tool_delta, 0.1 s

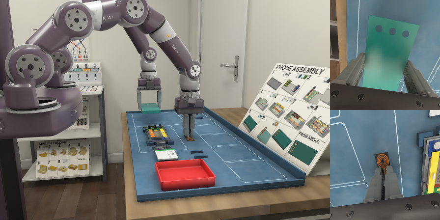R 83 291 923, -1 100 6, -98 0 -18, 9. L -70 247 1160, 0 100 0, 99 0 17, 75. Base. Camera 324, 0 22 97, 100 1 0

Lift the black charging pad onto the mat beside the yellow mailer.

R499502484500500500501 L500500500500500500490 B500500500
